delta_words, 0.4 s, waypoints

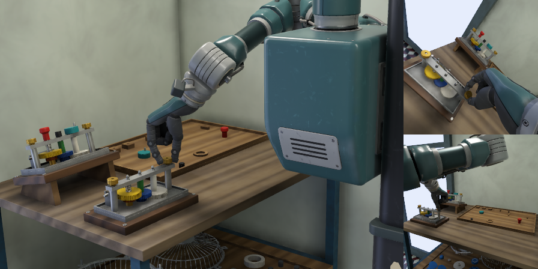R -85 422 1331, 0 100 0, -88 0 48, 0, tips 4 35 125, 26 56 125, 7 44 72, -10 41 64, -22 40 58. Camera 518, -1 27 96, 100 3 0

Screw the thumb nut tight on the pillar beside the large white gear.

R right 0 close 1t512504498i491496498m500500499r500500500l500500500
